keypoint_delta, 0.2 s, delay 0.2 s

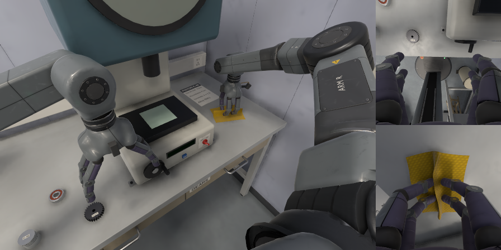R 208 599 770, 0 100 0, 20 0 -98, 12, tips 22 -17 175, 22 15 176, -22 16 175, -22 -16 175. L -173 424 281, 0 100 0, 82 0 58, 151, tips 22 88 176, 22 -88 176, -22 -88 176, -22 88 176. Camera 1416, 0 67 74, 100 0 0

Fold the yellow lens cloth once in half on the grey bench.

R502502495503501489498501512t500507501i500494501m500495500r500506501 L500500501
